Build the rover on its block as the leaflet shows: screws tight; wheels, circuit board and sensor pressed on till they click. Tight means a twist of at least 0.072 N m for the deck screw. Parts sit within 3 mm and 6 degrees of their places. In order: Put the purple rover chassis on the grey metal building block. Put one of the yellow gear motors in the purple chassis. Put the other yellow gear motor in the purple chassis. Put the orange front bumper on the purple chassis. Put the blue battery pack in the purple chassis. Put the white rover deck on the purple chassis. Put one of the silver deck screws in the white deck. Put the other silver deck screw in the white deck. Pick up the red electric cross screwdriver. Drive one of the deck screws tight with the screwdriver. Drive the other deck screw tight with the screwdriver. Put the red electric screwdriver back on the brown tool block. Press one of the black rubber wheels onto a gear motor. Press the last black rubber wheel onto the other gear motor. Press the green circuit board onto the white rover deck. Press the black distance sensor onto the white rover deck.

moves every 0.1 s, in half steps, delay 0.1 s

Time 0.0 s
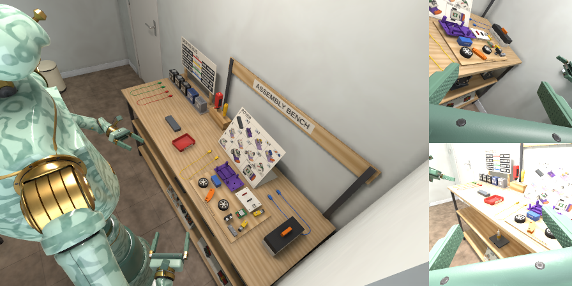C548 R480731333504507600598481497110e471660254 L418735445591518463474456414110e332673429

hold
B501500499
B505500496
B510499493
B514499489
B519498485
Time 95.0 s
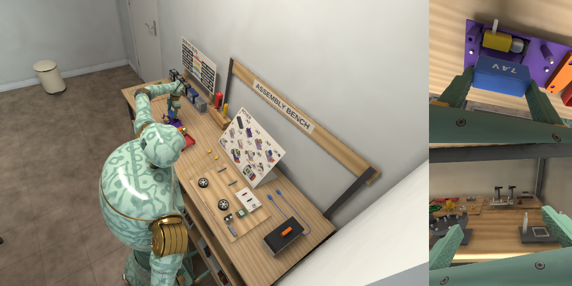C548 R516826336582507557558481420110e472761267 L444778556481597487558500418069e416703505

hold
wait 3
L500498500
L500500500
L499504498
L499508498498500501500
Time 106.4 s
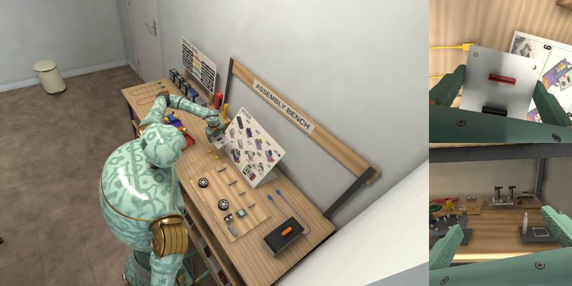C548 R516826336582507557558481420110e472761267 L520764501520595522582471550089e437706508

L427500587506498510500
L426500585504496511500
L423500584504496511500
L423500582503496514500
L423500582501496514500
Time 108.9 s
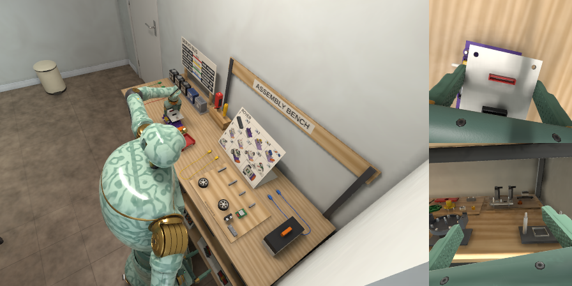C548 R516826336582507557558481420110e472761267 L443779562487597521583499556089e403700500

L490512491501498502500
L497510497
hold
hold
hold
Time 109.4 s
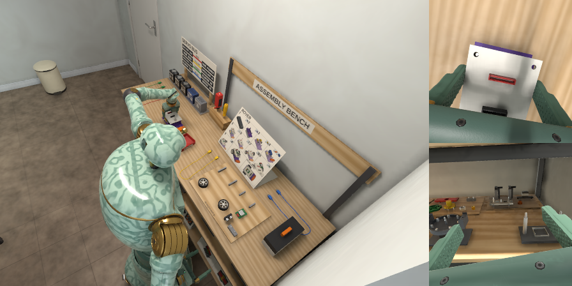C548 R516826336582507557557481420110e472761267 L442781561486597522583499556089e403700500

hold
L500500500
L500502500
L500506500499502498500
L499510498
L499510498500500500500
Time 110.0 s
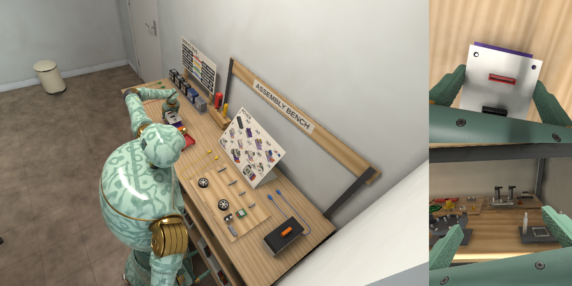C548 R516826336582507557557481420110e472761267 L442782561487597521583499556089e403700500

L499510498
L500508500
hold
hold
L500502500
L500500500499500498511
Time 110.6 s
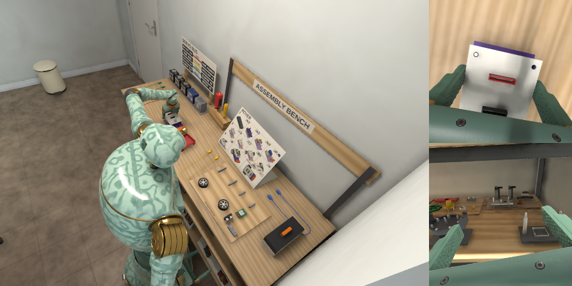C548 R516827336582507557557481420110e472761267 L442783560486597521583500556089e404700500

hold
hold
hold
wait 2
L500480500
L503458497500502500500
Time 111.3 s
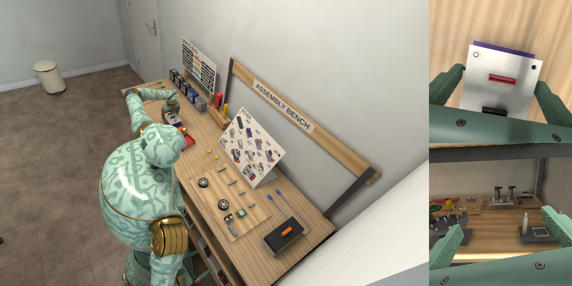C548 R516826336582507557557481420110e472761267 L442783560487597521583499556100e403700500

L513440489498510501500
L532432477496520501500
L557446458498526501500e495498498
L580468441497532499500e500504500
L588480429497534499500
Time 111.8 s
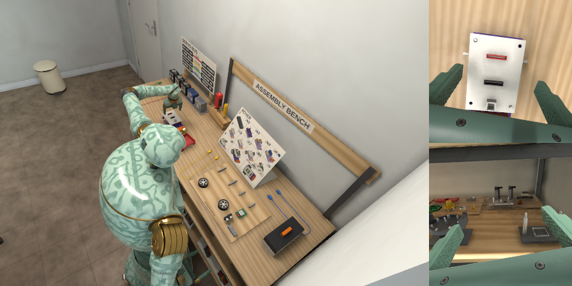C548 R516826336582507557557481420110e472761267 L451769554490597521591500542100e400698499

L586484423497534499460
L582486418499534498460
L578488415499534496460
L576490414500536496460
L574492411500536496478
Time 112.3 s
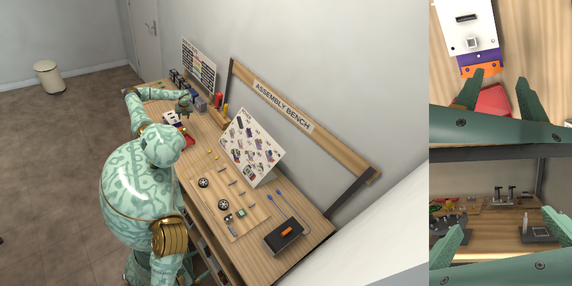C548 R516826336582507557557481420110e472761267 L472765533499597523599498512025e404698501

L571494408500534496500
L568496405500534494500
L565498403500534494500
L563498402500534496500
L560498401500534496500
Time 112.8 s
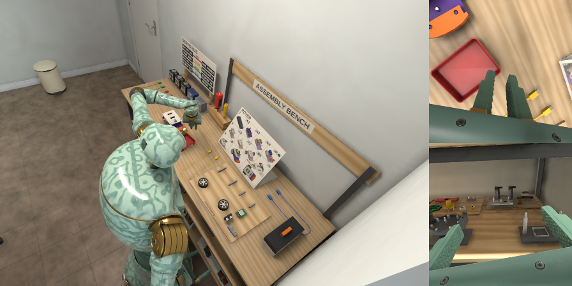C548 R516826336582507557557481420110e472761267 L490763508511597523598494480017e414701505

L559498399499534496500
L557498398499534496500
L555500399499534496500e578516512
L555500399499534496500e585510509
L557500398497534497500e594512504
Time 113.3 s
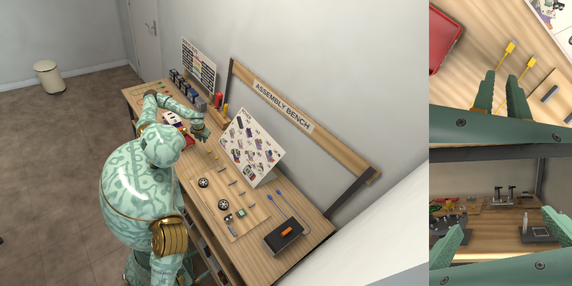C548 R516826336582507557557481420110e472761267 L505763481520596518587491451017e434705508

L556500396497534499500
L554500397497534499500
L552500398496534500500
L552500398496532501500
L554500397498532501500
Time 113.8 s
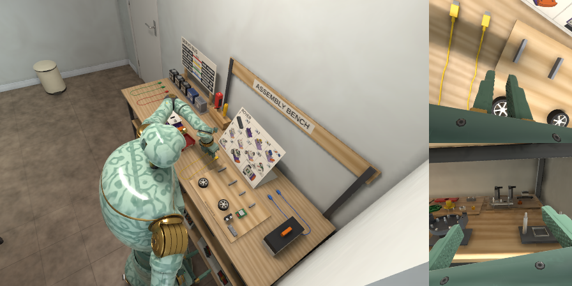C548 R516826336582507557557481420110e472761267 L520763453525596508567489427017e463710504

L553500395498534501500
L550498397497534503500
L548500397500534504500
L548502397499532503500
L547502396499532503500
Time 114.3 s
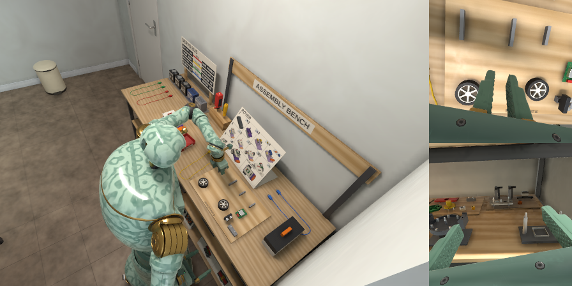C548 R516826336582507557557481420110e472761267 L533763426523597501542491410017e490712488

L545502396501534504500
L543504395503534503500
L537504393501532504500
L533506392501532502500
L528510392503534501500
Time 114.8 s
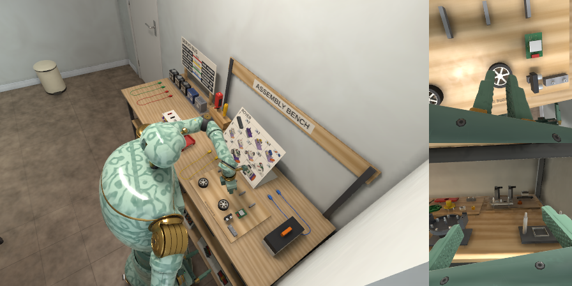C548 R516827336582507557557481420110e472761267 L544764397519598497514494401017e508711464

L521514391504534500500
L512518390504532500500
L505522393502532499500
L501536405501532497500
L499548425503528497500
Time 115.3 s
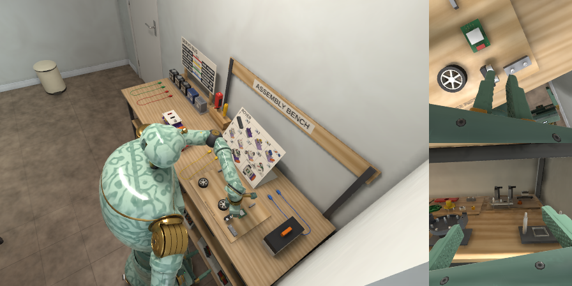C548 R516827336582507557557481420110e472761267 L547770368516599495483498401017e516712438

L498550456501518497500
L499540481499510498500
L499524498
L501508502
hold
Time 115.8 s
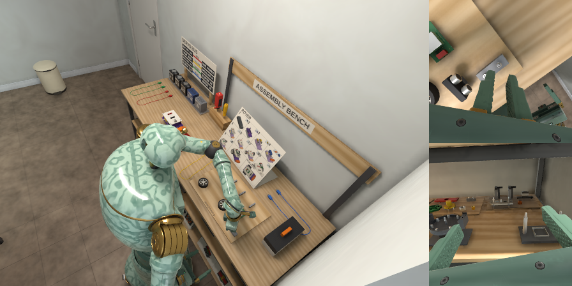C548 R516826336582507557557481420110e472761267 L547779360517598495471500404017e515717432

hold
hold
hold
L503520501502500499500
L507538502504498500500
L506538500
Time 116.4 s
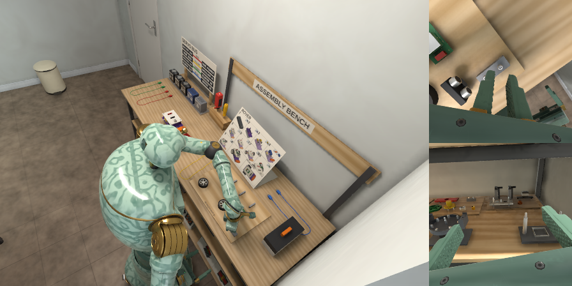C548 R516826336582507557557481420110e472761267 L548783360517598496472501404017e515719430

L504528499
L502524499
L504520500
L502512499
L500504500
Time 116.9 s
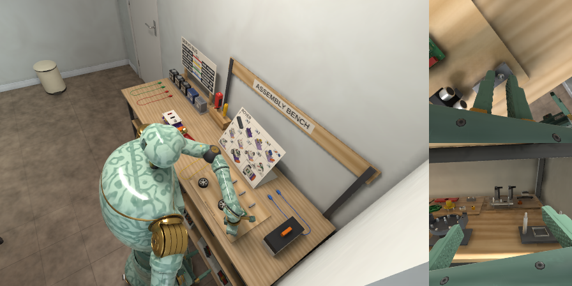C548 R516827336582507557557481420110e472761267 L549790360517599496472501404017e514722429

hold
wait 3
L500502500
L502506499501502502500
L502508499
L500506500
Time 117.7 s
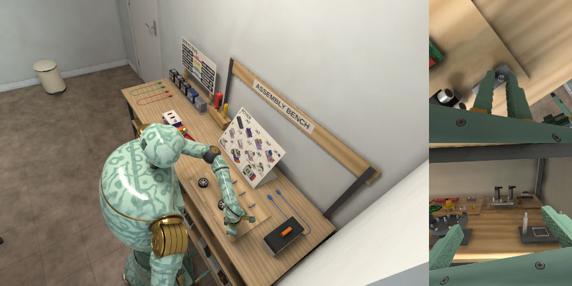C548 R516826336582507557557481420110e472761267 L549790360516599497471501404017e514723428

L500500500
hold
hold
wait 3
L497496499
L497494499499498498483
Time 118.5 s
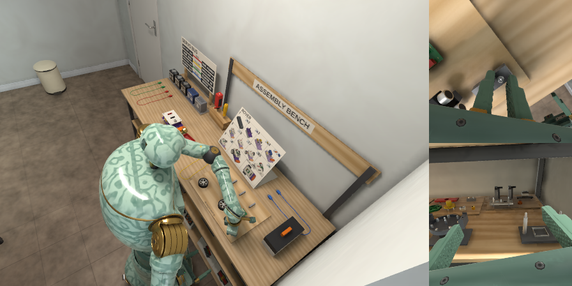C548 R516827336582507557557481420110e472761267 L549790360516599497471501404017e514722428

hold
hold
hold
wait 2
L500480500
L501460502
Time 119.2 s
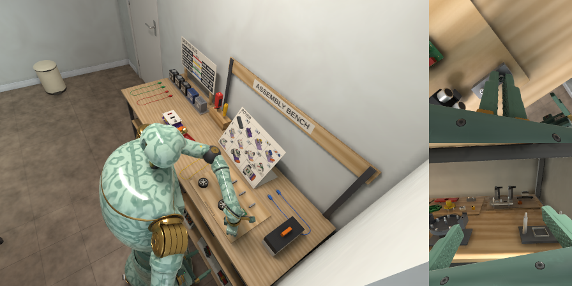C548 R516827336582507557558481420110e472761267 L549788359517598496472501404008e514721428

L500436515500498500500
L501426534498494501500
L500434565497490499500
L497452591497486499500
L492464606497486499500
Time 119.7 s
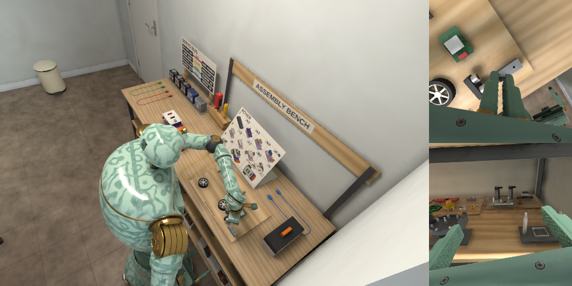C548 R516827336582507557558481420110e472761267 L549772372519598496478500402008e515712443

L488472610499486498500
L483474610499486498500
L480476609499486498500
L477480610499486498500e450494597
L472484610501486497500
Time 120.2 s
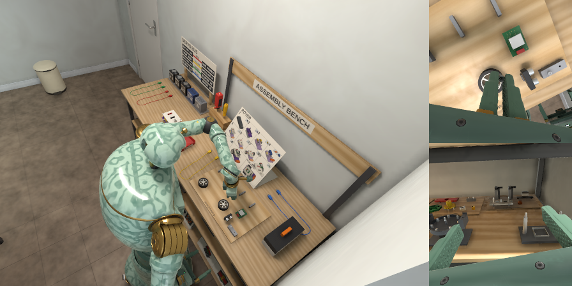C548 R516826336582507557558481420110e472761267 L545766401522597496491498400008e505708470

L468488609501486497500
L465488608503486497500
L462490610503484497500
L459494609503484497500
L456496607504486499500
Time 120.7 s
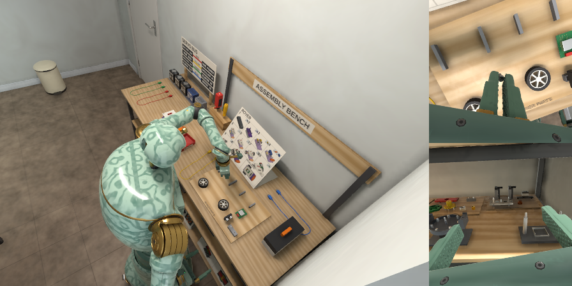C548 R516826336582507557558481420110e472761267 L536763430526596501504500400008e486705492

L454498606506486500500
L451500605506484500500
L451500605506484500500
L449500606507484502500
L449500606508484503500
